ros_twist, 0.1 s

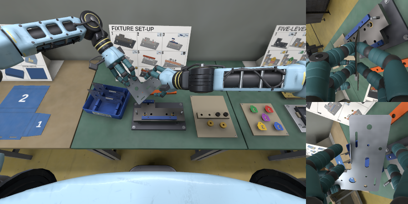R 473 0 189, 51 63 -59, -39 -44 -80, 71, tips 18 -29 131, 19 59 131, -19 59 131, -19 -29 131. L 454 93 212, -46 -54 -71, 45 54 -71, 0, tips 19 4 130, 19 -7 130, -19 -6 130, -19 5 130. Base. Head 0 58. Camera 123 0 588, 52 0 -85, 0 -100 0

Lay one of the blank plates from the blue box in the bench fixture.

right_twist: {linear: {x: 0.024, y: 0.036, z: -0.019}, angular: {x: 0.02, y: -0.03, z: 0.01}}
right_gripper: {position: 0.071}
right_thumb: {thumb_x: 0.000, thumb_y: 0.000, thumb_z: 0.000}
right_index: {index_x: 0.000, index_y: 0.000, index_z: 0.000}
right_middle: {middle_x: 0.000, middle_y: 0.000, middle_z: 0.000}
right_ring: {ring_x: 0.000, ring_y: 0.000, ring_z: 0.000}
left_twist: {linear: {x: 0.000, y: 0.000, z: 0.000}, angular: {x: 0.00, y: 0.00, z: 0.00}}
left_gripper: {position: 0.001}
left_thumb: {thumb_x: 0.000, thumb_y: 0.000, thumb_z: 0.000}
left_index: {index_x: 0.000, index_y: 0.000, index_z: 0.000}
left_middle: {middle_x: 0.000, middle_y: 0.000, middle_z: 0.000}
left_ring: {ring_x: 0.000, ring_y: 0.000, ring_z: 0.000}
cmd_vel: {linear: {x: 0.000, y: 0.000}, angular: {z: 0.00}}
head: {pan: 0.00, tilt: 0.00}
